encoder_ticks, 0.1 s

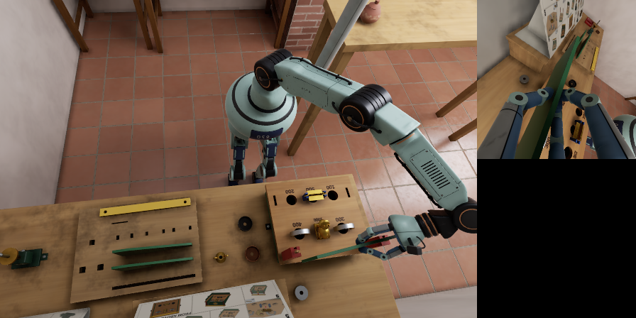R joints -29 54 42 129 -101 23, 611 130 1129, 9 -78 -61, -99 -12 0, 3, tips 0 -13 146, 6 4 144, -6 4 144. Torso joints 302. Base. Camera 664 -277 1870, -42 12 -90, 13 99 7
1717,2659,2526,3518,903,2306,3,0,-13,146,6,4,144,-6,4,144,302,0,0,2048

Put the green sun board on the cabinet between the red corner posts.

1718,2671,2501,3526,874,2314,9,0,12,130,-1,-12,135,1,-13,136,302,0,0,2048
